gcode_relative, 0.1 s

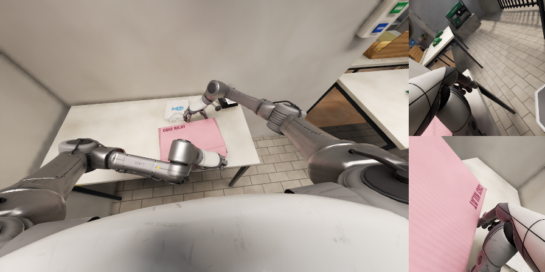R 628 -28 67, 0 0 -100, -2 100 0, 102, tips 9 -10 133, 24 103 137, 6 112 135, -12 113 132. L 317 -62 97, 9 1 -100, 5 100 2, 102, tips 9 7 134, 25 -111 135, 7 -112 136, -11 -114 131. Base. Camera 123 -9 723, 51 -7 -86, -13 -99 0

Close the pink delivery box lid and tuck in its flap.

T1 G91 G1 X0.0 Y0.0 Z0.0 A0.0 B0.0 C0.0 S102.1
T2 G91 G1 X0.0 Y0.0 Z0.0 A0.0 B0.0 C0.0 S101.2
